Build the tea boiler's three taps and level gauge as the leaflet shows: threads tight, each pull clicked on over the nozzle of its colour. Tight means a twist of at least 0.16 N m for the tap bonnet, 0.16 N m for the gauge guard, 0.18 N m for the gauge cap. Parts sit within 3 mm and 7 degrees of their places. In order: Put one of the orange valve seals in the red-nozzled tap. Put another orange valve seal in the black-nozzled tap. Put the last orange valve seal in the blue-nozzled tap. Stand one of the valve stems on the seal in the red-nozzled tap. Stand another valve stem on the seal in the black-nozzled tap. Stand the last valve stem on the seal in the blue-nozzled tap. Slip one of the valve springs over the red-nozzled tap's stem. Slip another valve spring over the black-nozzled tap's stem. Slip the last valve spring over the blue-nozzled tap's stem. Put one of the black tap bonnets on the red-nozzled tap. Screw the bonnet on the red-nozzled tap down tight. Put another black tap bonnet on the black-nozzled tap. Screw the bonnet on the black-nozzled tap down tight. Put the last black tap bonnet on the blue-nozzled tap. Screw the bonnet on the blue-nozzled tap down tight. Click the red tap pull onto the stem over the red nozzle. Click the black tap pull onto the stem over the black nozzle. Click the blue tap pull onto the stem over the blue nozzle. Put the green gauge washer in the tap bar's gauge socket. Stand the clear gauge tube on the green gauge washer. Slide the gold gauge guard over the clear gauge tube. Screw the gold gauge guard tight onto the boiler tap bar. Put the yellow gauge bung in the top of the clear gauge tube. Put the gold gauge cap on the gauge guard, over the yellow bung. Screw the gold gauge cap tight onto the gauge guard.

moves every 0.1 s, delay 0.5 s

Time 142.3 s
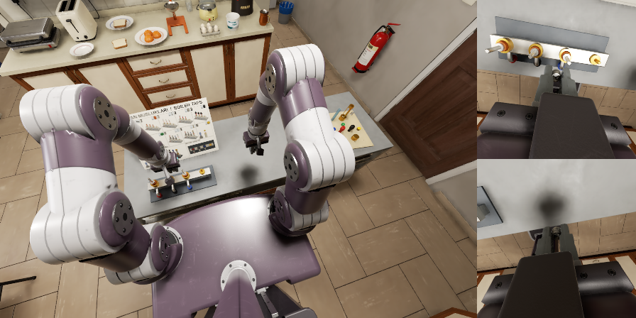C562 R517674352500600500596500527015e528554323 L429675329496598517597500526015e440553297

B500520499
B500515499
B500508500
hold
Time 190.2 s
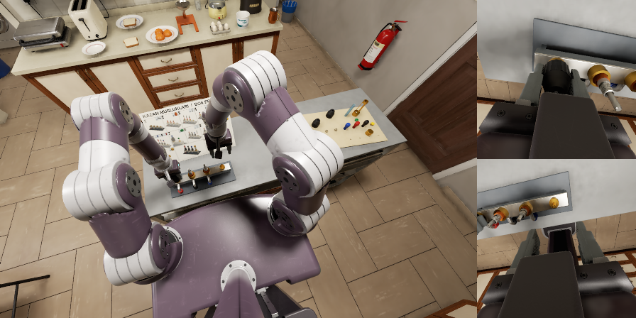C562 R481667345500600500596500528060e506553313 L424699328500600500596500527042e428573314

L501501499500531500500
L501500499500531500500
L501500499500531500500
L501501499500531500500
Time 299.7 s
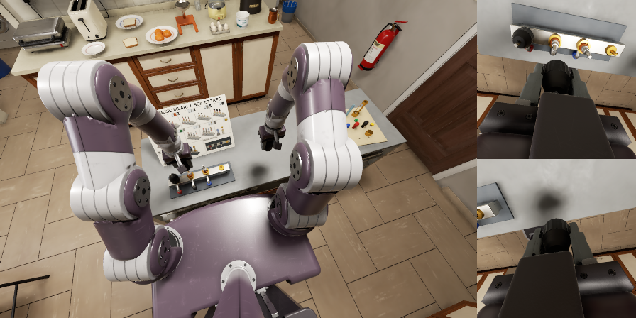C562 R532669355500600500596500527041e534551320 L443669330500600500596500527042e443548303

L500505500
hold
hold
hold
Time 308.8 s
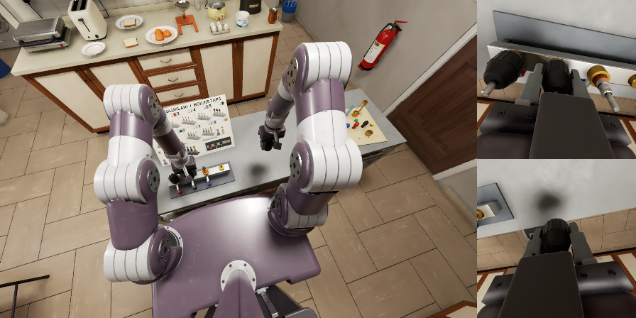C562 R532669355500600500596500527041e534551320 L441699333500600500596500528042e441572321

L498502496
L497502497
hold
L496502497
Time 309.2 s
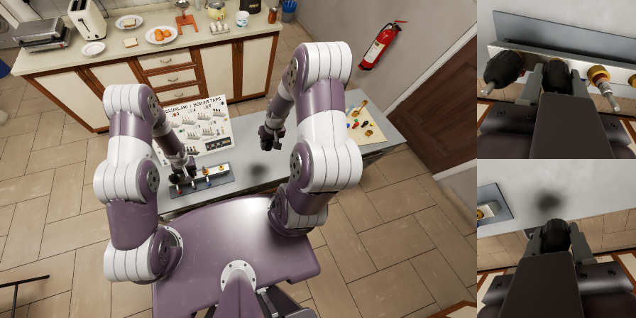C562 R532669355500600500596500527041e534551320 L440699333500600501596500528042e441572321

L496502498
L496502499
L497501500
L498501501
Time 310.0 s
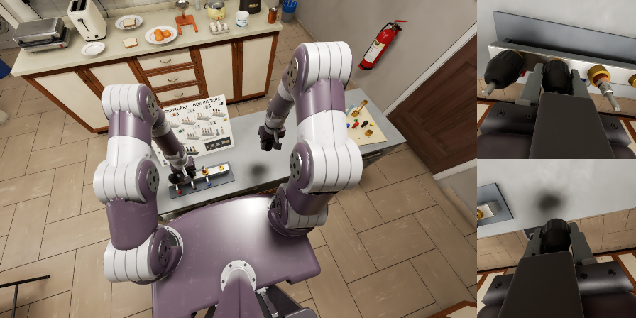C562 R532669355500600500596500527041e533551320 L439699333500600500596500527042e440572321

hold
L501502500500500499500
L502501500
hold
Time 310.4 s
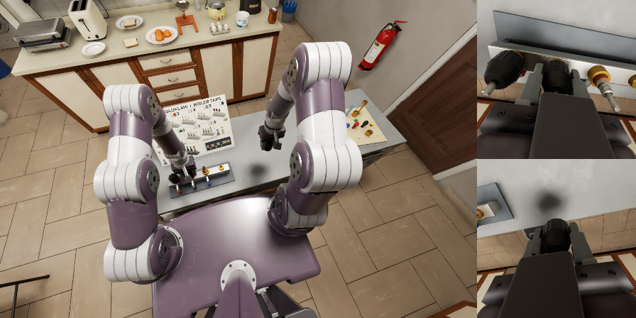C562 R532669355500600500596500527041e534551321 L440699334500600500596500528042e441573321

L503502501
L504502501
L505501501500500500500
hold
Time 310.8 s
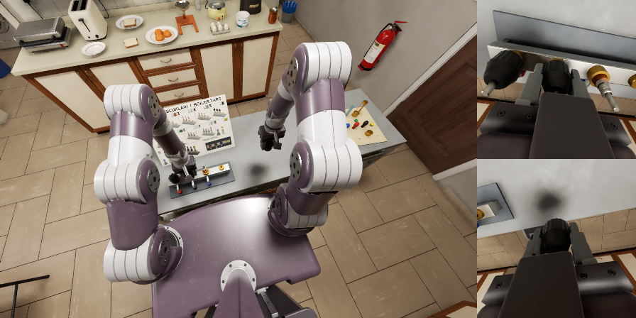C562 R532669355500600500596500527041e534551321 L441699334500600500596500528042e442573321

L503501501
L501501500
L500501500
L498501500
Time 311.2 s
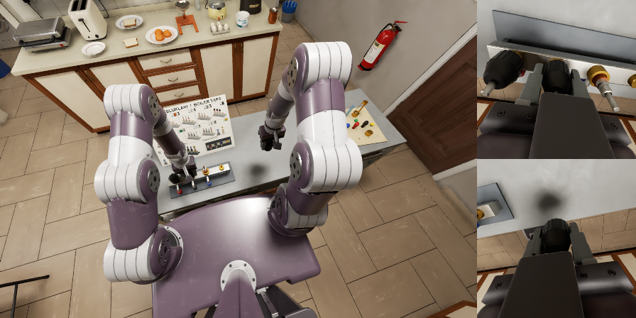C562 R532669355500600500596500527041e534551321 L441699333500600500596500528042e442573321

L498501499
L498501499
L498502499
hold
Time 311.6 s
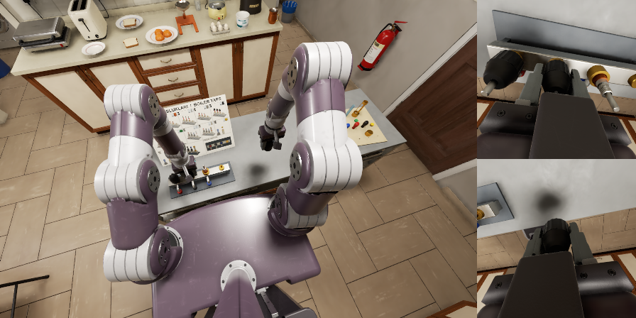C562 R532669355500600500596500527041e534551321 L441699333500600500596500528042e442572321

L499502498
hold
L498502497
L498502496
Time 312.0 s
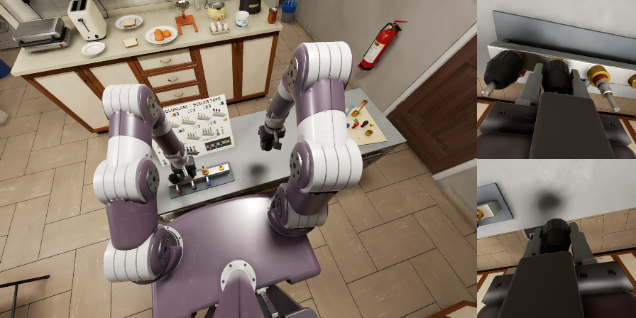C562 R532669355500600500596500527041e534551320 L440699333500600500596500528042e440573321

L497502496
L497502495
hold
L496502496
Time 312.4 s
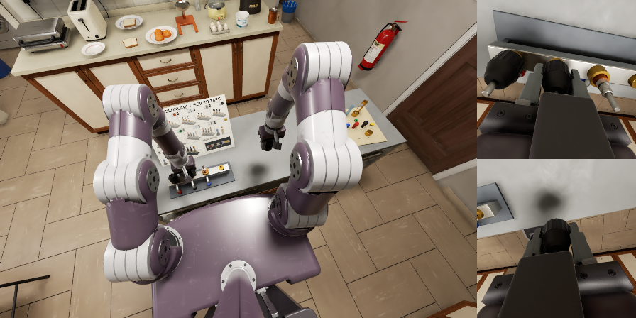C562 R532669355500600500596500527041e534551320 L440699333500600500596500528042e441573321

L496502495499501500500
L499499498500500500500
hold
hold
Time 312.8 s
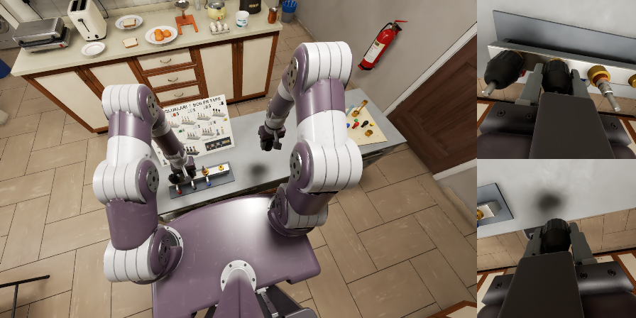C562 R532669355500600500596500527041e533551320 L440699333500600500596500528042e440572321

hold
hold
L498500498500502500500
L498500498500515500500
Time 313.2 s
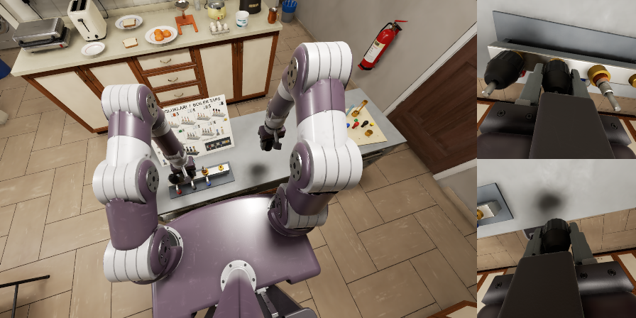C562 R532669355500600500596500527041e533551320 L440698333500600500596500527042e440572321

L499501498500531500500
L499501498500540500500
L499501499500541500500
L499501498500541500500
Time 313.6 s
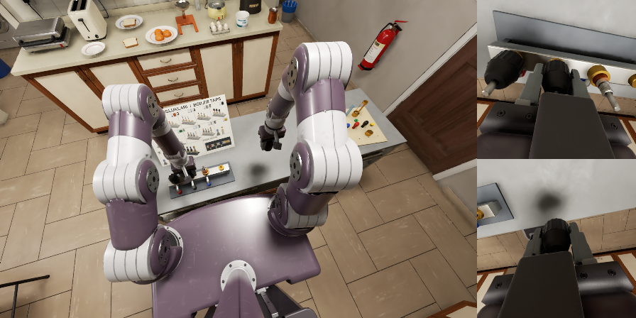C562 R532669355500600500596500527041e534551320 L440698333500600500596500528042e441572321

L499500498499541500500
L499500498499541500500
L499500498499541500500
L499499498499542500500
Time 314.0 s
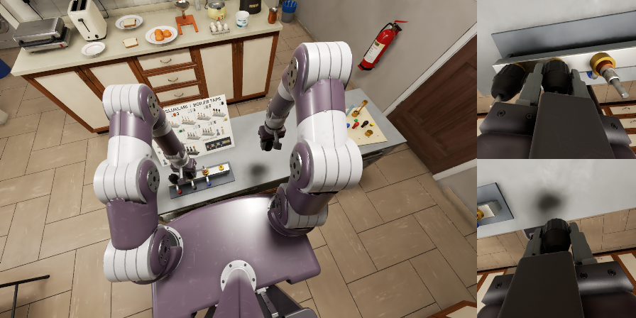C562 R532669355500600500596500527041e534551320 L440699333500600501599500489042e441572321

L499499498499542500500
L499499498499541500500
L499499498499541500500
L499499498499541500500
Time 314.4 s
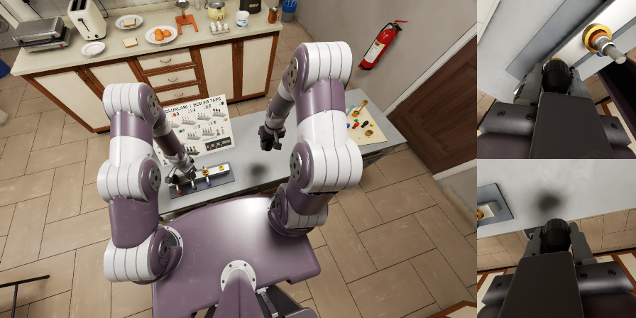C562 R532669355500600500596500527041e534551320 L440699333500600501575501433042e441572321

L499499498499541500500
L499499498499541500500
L499500498499542500500
L499500498499541500500
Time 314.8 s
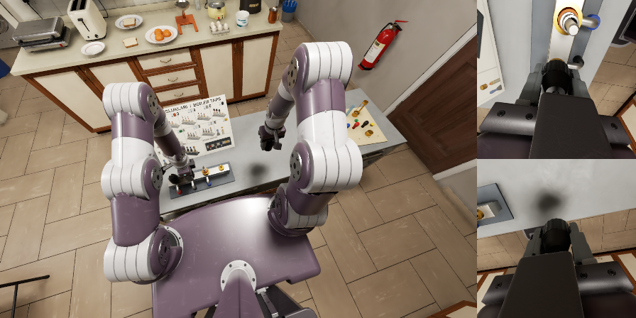C562 R532669355500600500596500527041e534551319 L440699332500600501521501402042e441572321

L499500497499539500500
L499500497499526500500
hold
L499500497499502500500
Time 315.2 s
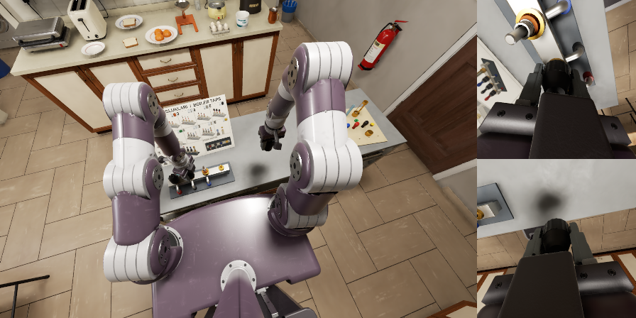C562 R532669355500600500596500527041e534551320 L440699333500600501460501408042e441572321

hold
L500500498500500500500
hold
hold
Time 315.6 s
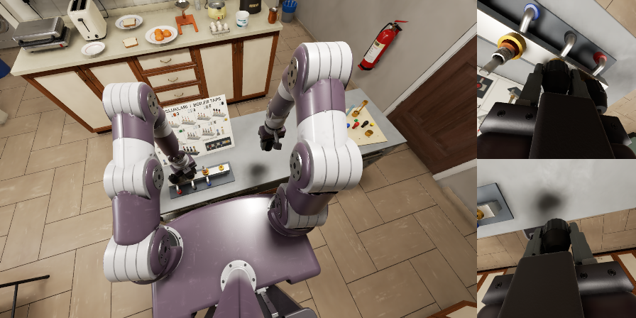C562 R532669355500600500596500527041e534551320 L440699333500600501420501440042e441572322

hold
L500500498500500500514
L499500498500500500509
hold
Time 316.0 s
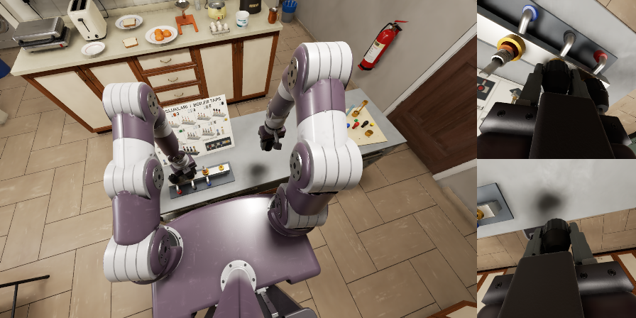C562 R532669355500600500596500527041e534551320 L440699333500600501419501442042e441572322

hold
hold
hold
L500499498500499500500
L500499498500484500500
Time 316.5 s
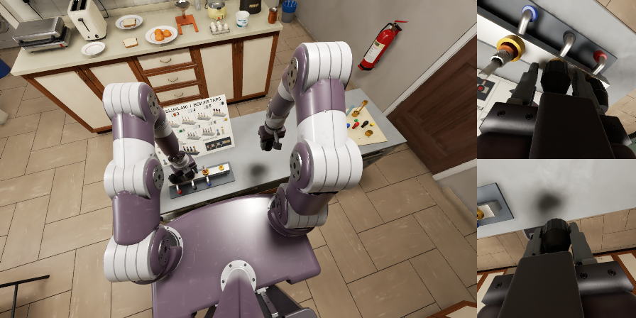C562 R532669355500600500596500527041e534551320 L440699333500600501419501442052e441572322

L500500498500463499500
L500500499500451499500
L500499499500448499500
L500499498500448499500
L500500498500448499500
L500500498500448499500
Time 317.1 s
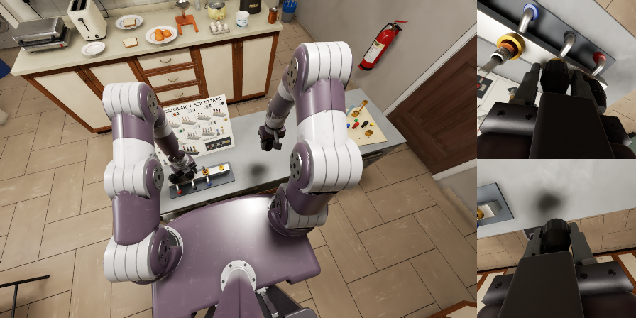C562 R532669355500600500596500527041e534551320 L440699333500600501425501434051e441572322

L500500498499448499500
L500500498499449499500
L500499498500449499500
L500499498500448499500
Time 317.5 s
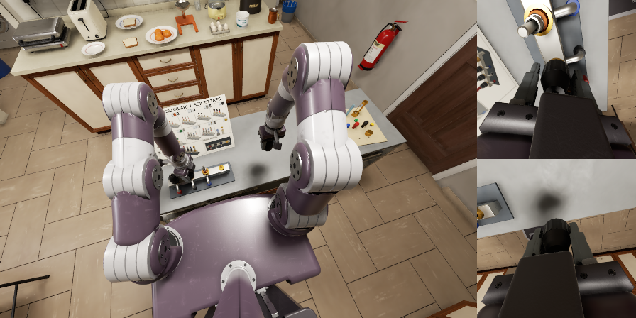C562 R532669355500600500596500527041e534551320 L440699333501600502493502400051e441572322

L500500498500448499500
L500500498500448499500
L500499499500449499500
L500499500500449498500
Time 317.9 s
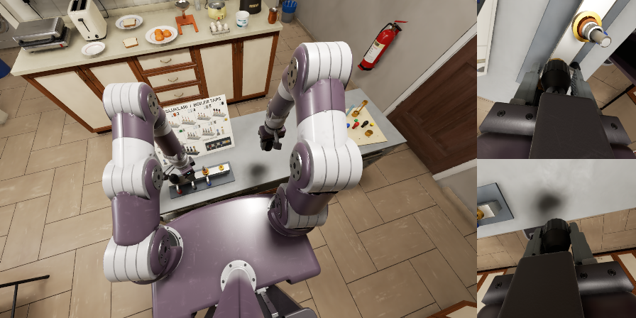C562 R532669355500600500596500527041e534551320 L440699333500600502566501425051e441572322

L500499500500449498500
L500499499500448499500
L500499499501448499500
L500500498500448499500
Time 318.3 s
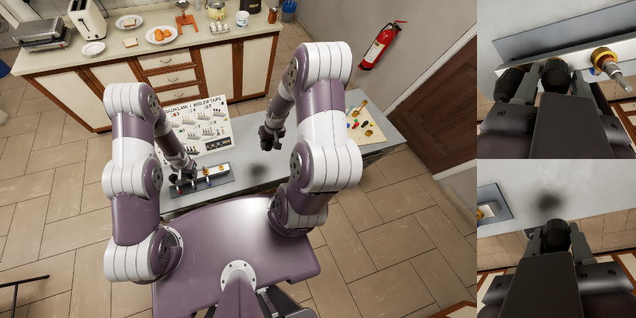C562 R532669355500600500596500527041e534551320 L440699332500600502600500496051e441572322

L500499499500448499500
L499499500500449499500
L499499499500449499500
L500499499500449499500
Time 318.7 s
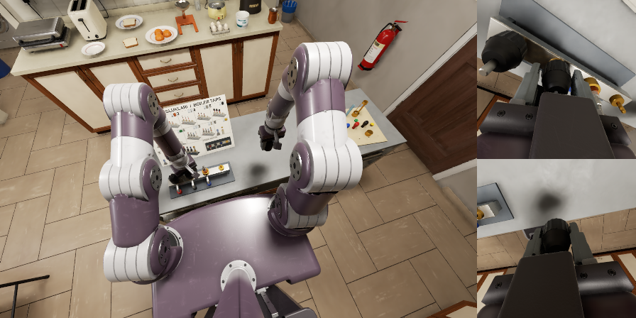C562 R532669355500600500596500527041e534551320 L440699333500600501573499569051e441572322

L500499499500448499500
L500500499500448500500
L500500499500449500500
L500499498500464499500
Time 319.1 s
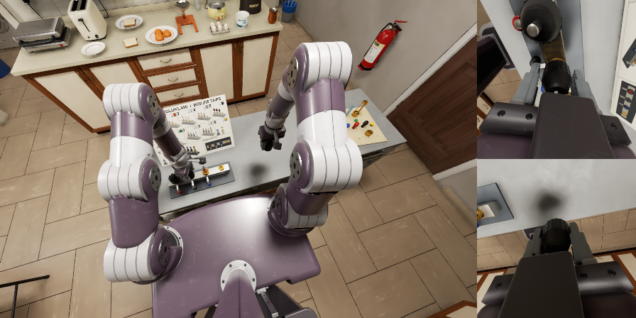C562 R532669355500600500596500527041e534551320 L440699333500600501501499600051e441572322

L500499498
L500500499500498500500
L500500499500500501497
hold
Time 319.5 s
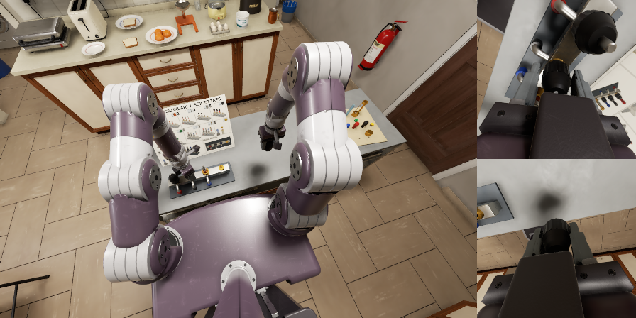C562 R532669355500600500596500527041e534551320 L440699333500600501429499570051e441572322

L500499499501501500497
L500499498500501500497
L500499498500500500497
L500500498500500500497
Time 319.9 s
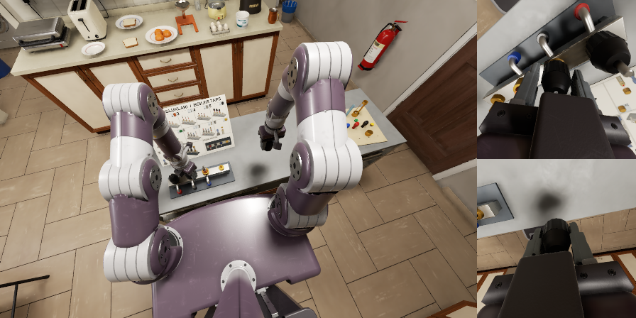C562 R532669355500600500596500527041e534551320 L440699333501600501410500544051e441572322

L500500498500500500497
L500500498500500500497
hold
L500500498500500500497
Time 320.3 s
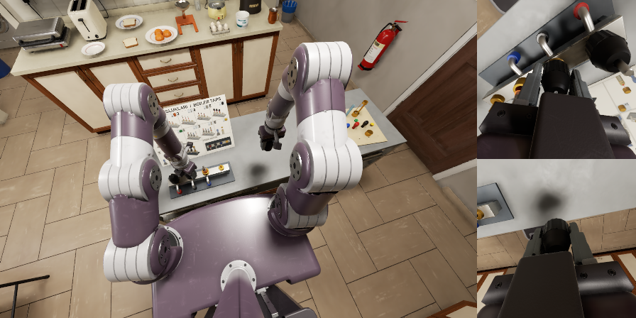C562 R532669355500600500596500527041e534551320 L440699333500600501410499544045e441572322

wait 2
L500500498500505499500
L500500498500522500500
L500500498500537500500
L500501498500542500500
L500501498500542501500
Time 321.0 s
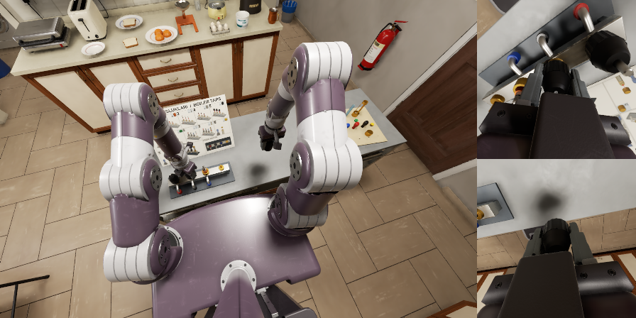C562 R532669355500600500596500527041e534551320 L440699333500600501410499544042e441572322

L500501498500542501500
L500501498500543500500
L500500498500542500500
L500500498501543501500
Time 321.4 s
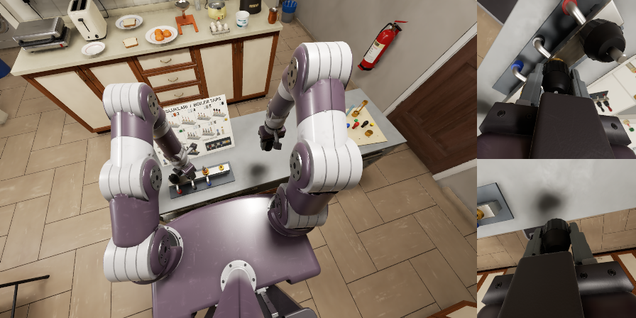C562 R532669355500600500596500527041e534551320 L440699333500600501428499569042e441572322

L500500498501543501500
L500501498500542500500
L500501498500542500500
L500501498500542501500
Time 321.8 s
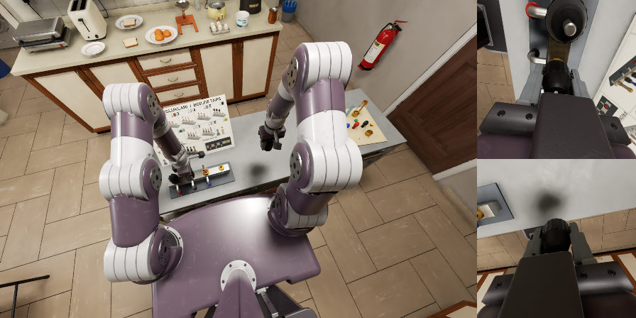C562 R532669355500600500596500527041e534551320 L440699333501600501484499599042e441572322

L500500498500542501500
L500500497500542500500
L500500497500542500500
L500501497501542501500
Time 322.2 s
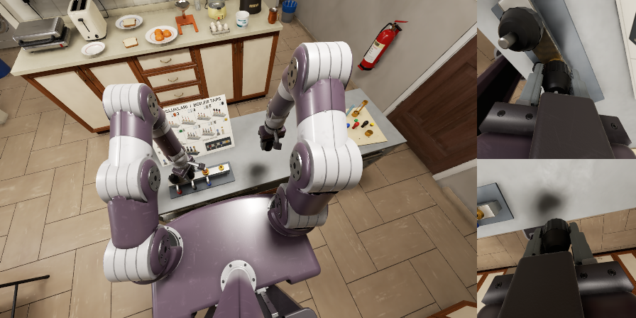C562 R532669355500600500596500527041e534551320 L440699333500600501547499588042e441573321

L500501497501542501500
L500501497500542500500
L500502497500542500500
L500502497500542500500
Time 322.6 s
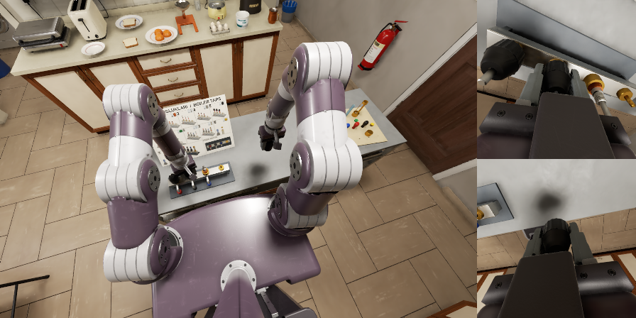C562 R532669355500600500596500527041e534551320 L440699333500600501591499542042e441573321

L499501497500542500500
L499501497500542500500
L499500498500542500500
L499500498499542500500
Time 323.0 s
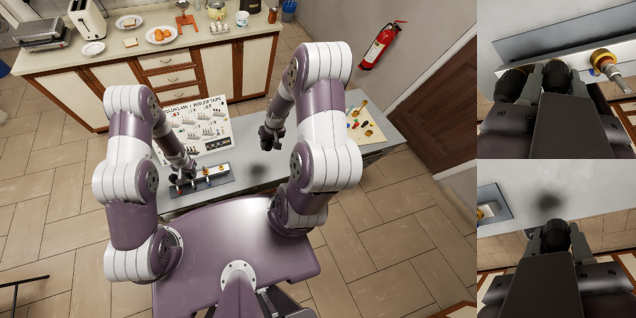C562 R532669355500600500596500527041e534551320 L440699333500600501598500478042e441573321

L499500498499542501500
L499500498500542501500
L499500498500542500500
L499500498500542501500
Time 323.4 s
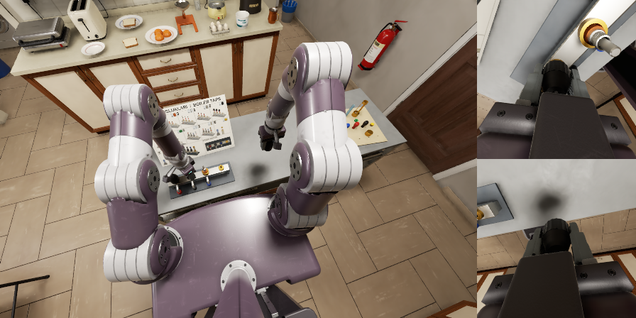C562 R532669355500600500596500527041e534551320 L440699333500600502564502423042e441573321

L499500498500542501500
L499500498500542501500
L499500498500542501500
L499500498500536501500
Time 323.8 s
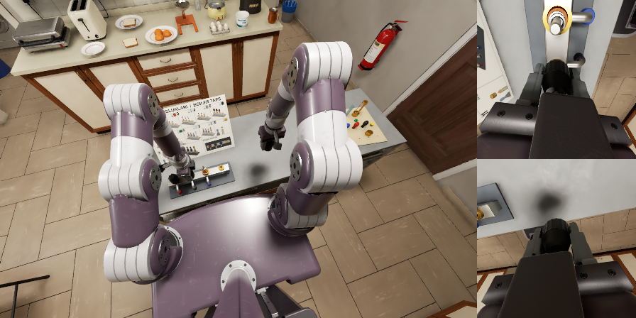C562 R532669355500600500596500527041e534551320 L440699333500600502505502400042e441573322

L499500498500520500500
L499500498500506500497
hold
hold
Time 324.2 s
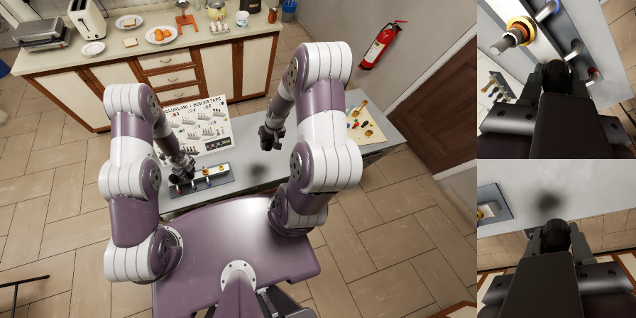C562 R532669355500600500596500527041e534551320 L440699333501600502443502418042e441573322

hold
hold
L500500498500499500510
hold
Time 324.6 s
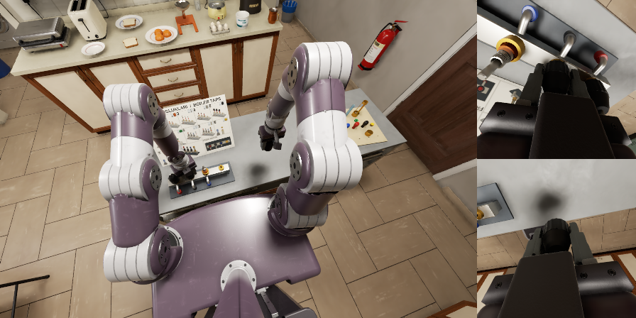C562 R532669355500600500596500527041e534551320 L440699333501600502418501442041e440573322

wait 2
L500499499500493500500
L500499499500473500500
L499500498500456499500
L499500498500449499500
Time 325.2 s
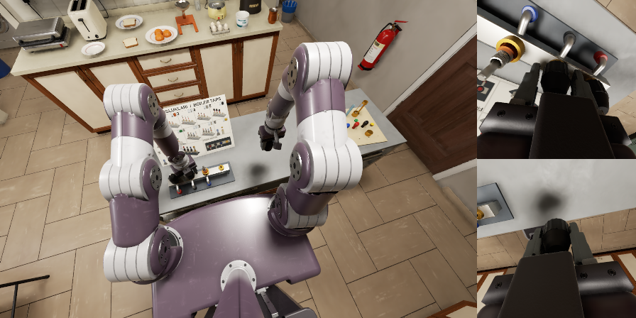C562 R532669355500600500596500527041e534551320 L440699333501600501419501442051e441573322

L500500498500448499500
L500500499500448499500
L500499499500448499500
L500499498499448499500
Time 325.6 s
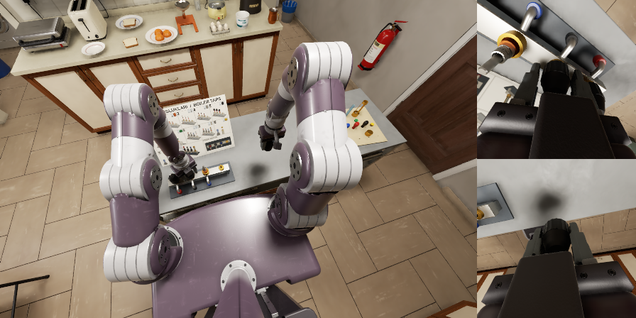C562 R532669355500600500596500527041e534551320 L440699333500600501431501428051e441573322

L500500498499448499500
L500500498500449499500
L500500498500449499500
L500500498500448499500
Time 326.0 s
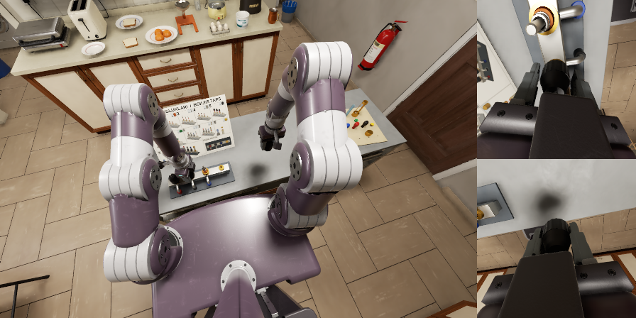C562 R532669355500600500596500527041e534551320 L440700333501600502503502400051e441573322

L500500498500448499500
L500499499500449499500
L500499499500449499500
L500499499500449498500
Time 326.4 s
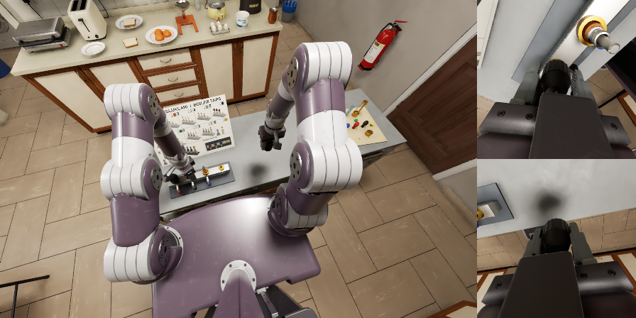C562 R532669355500600500596500527041e534551320 L440699333500600502574501433051e441573322

L500499500500448498500
L500499500500448499500
L500499499500448499500
L500499498500448499500
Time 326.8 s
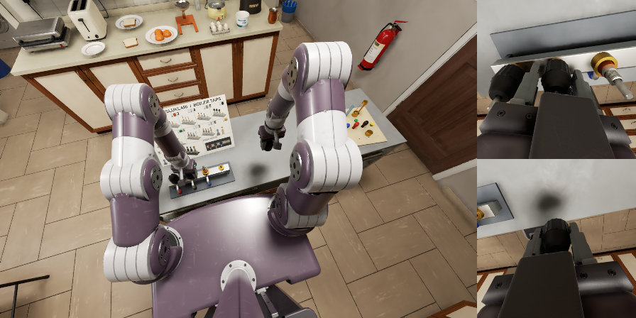C562 R532669355500600500596500527041e534551320 L440700332500600502600500506051e441573322

L500499499500449499500
L500500499500449499500
L500500499500448499500
L499499499500448500500
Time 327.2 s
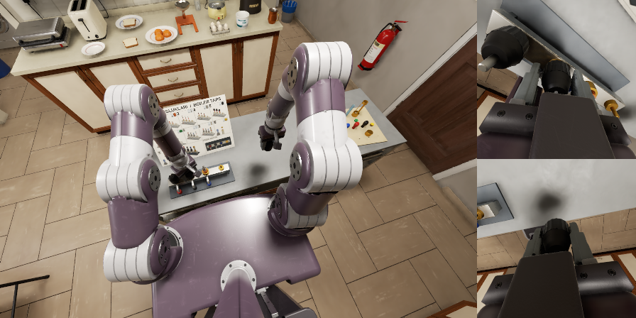C562 R532669355500600500596500527041e534551320 L440700333500600501565499576051e441573322

L499499499500449500500
L500499499500449499500
L500499499500455499500
L500499499501475500500
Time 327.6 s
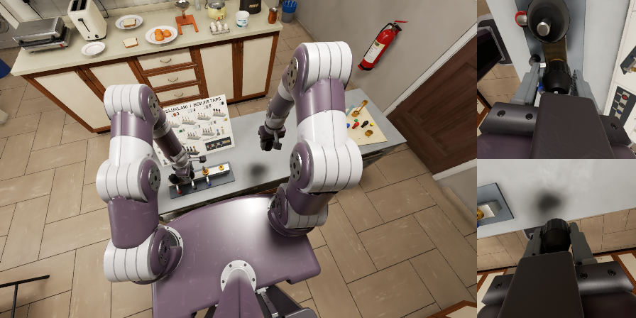C562 R532669355500600500596500527041e534551320 L441700333500600501491499600051e441573322

hold
L500500499500500500500
L500500498
hold
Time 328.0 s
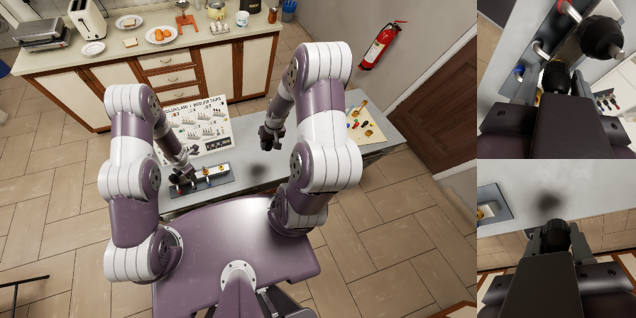C562 R532669355500600500596500527041e534551320 L440700333500600501422500563051e441573322

L500499499500501500497
hold
L500500498500500500497
hold
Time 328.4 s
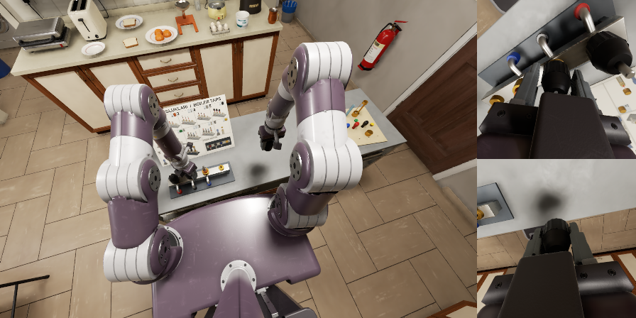C562 R532669355500600500596500527041e534551320 L440700333500600502410499544051e441573322

L500499499500500500497
L500499499
L500500498500500500497
hold
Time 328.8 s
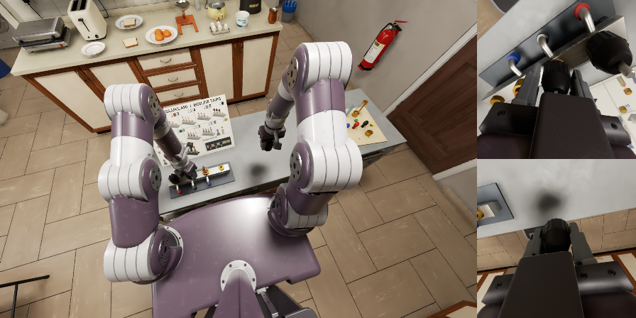C562 R532669355500600500596500527041e534551320 L441699333500600501410500544048e441573322

L500500498501500500497
hold
hold
hold
